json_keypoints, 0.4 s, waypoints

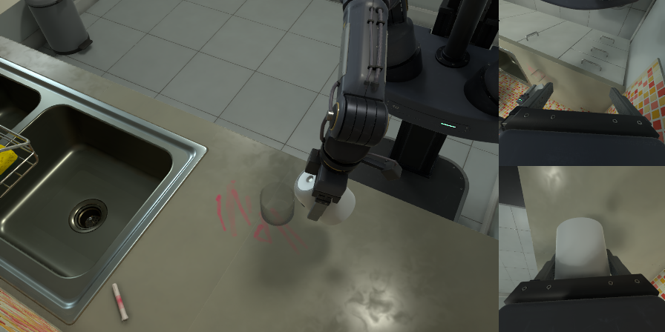R 610 -112 146, 7 -19 -98, 97 26 2, 83. L 244 201 239, 47 -31 -83, -5 92 -38, 110. Camera 1028 32 855, -48 -34 -81, -50 86 -7
{"right": {"points": [601.5, -89.1, 264.0, 560.2, -125.1, 145.6, 659.3, -98.8, 147.4]}, "left": {"points": [188.0, 238.2, 338.6, 240.6, 260.8, 214.7, 247.3, 140.6, 263.8]}}

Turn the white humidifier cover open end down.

{"right": {"points": [590.9, -106.2, 264.8, 568.7, -189.8, 169.3, 658.1, -161.9, 170.1]}, "left": {"points": [187.6, 238.4, 338.5, 240.5, 261.1, 214.7, 247.1, 140.9, 263.9]}}
